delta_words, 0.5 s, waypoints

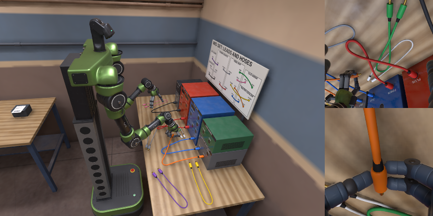R 135 1041 1090, 4 99 12, -93 0 36, 12, tips 0 -14 129, 12 15 130, -12 15 130. L -10 872 1349, 23 95 -21, 68 0 73, 126, tips 0 75 146, 12 -74 147, -12 -74 147. Base. Camera 1061, 2 56 83, 100 -4 0

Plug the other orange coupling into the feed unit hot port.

R right 66 up 81 near 35 tipaway 8 cw 34 tipright 3 close 12t500506497i500494497m500493496 Lt500500500i500500500m500500500 B500500500
